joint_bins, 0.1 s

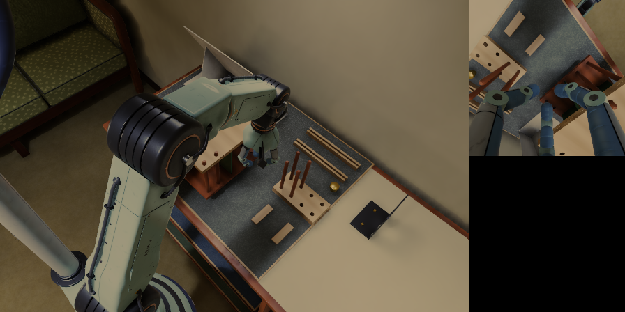R joints -10 20 101 1 57 -96, 468 89 1076, -4 2 -100, -26 96 3, 25, tips 0 -21 147, 18 11 147, -17 10 147. Torso joints 322. Base. Camera 62 -248 1876, 38 40 -83, 73 -69 0

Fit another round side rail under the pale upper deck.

135 135 120 128 126 121 45 128 128 128 128 128 128 128 128 128 128 128 128 128
